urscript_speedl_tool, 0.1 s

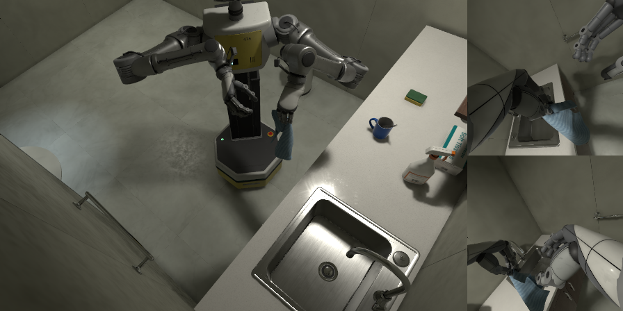R -10 902 760, 79 50 -34, -40 0 -92, 48, tips 13 19 134, 25 83 135, 6 83 135, -11 84 131. L 109 934 713, 0 100 0, 40 0 92, 0, tips 17 -42 135, 26 -54 136, 5 -54 135, -11 -52 131. Camera 1404, -7 86 51, 100 9 0

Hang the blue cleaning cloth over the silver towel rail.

speedl(in_tool([0.002, 0.002, 0.013, 0.00, 0.00, 0.00]), a=5) # right
rq_move(138) # right
set_thumb([0.000, 0.000, 0.000]) # right
set_index([0.000, 0.000, 0.000]) # right
set_middle([0.000, 0.000, 0.000]) # right
set_ring([0.000, 0.000, 0.000]) # right
speedl(in_tool([0.010, -0.004, -0.003, 0.00, 0.00, 0.00]), a=5) # left
rq_move(254) # left
set_thumb([0.000, 0.000, 0.000]) # left
set_index([0.000, 0.000, 0.000]) # left
set_middle([0.000, 0.000, 0.000]) # left
set_ring([0.000, 0.000, 0.000]) # left
